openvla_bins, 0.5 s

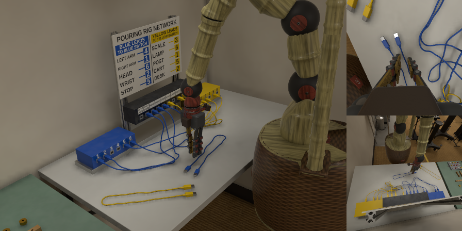R 85 142 1513, 6 89 45, -68 -29 67, 22. Base. Camera 864, -6 -89 -44

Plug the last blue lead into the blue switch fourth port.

113 154 112 126 85 107 42 128 128 128
